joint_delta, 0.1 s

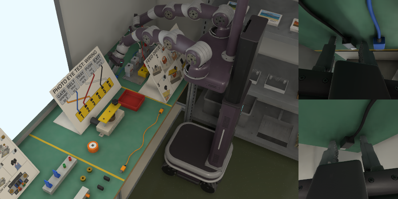R joints 0 92 3 35 -44 34 -101, 688 -271 18, 37 -38 -85, 71 70 -1, 44. L joints -17 89 6 38 -47 50 -69, 632 150 18, 26 51 -82, -88 47 1, 45. Torso joints 810. Base. Camera -289 1441 1456, 30 -61 -73, -89 -46 1

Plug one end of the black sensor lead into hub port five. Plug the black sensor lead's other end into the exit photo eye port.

R500508497493500500499500 L501511494491502502495500
